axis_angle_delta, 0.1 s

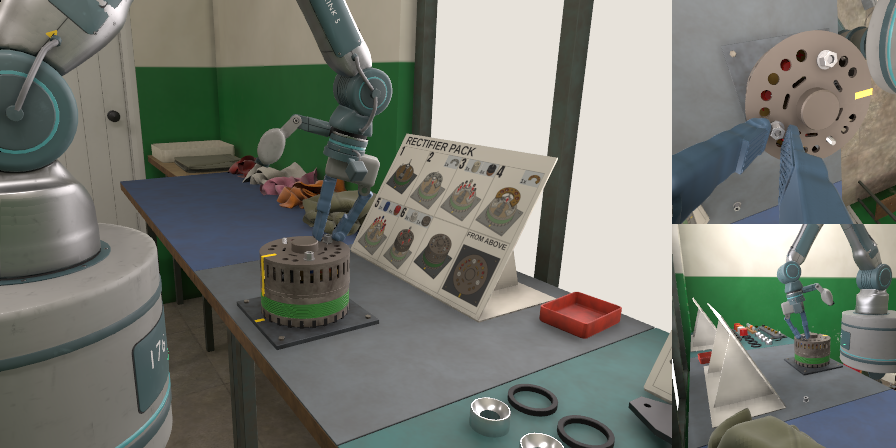R 400 245 135, -26 3 -97, -96 9 26, 16. Camera 328 -632 399, 10 96 -27, 99 -11 0

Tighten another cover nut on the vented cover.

position: -0.1 -0.1 0.0; rotation: -0.01 0.01 1.00 8.9
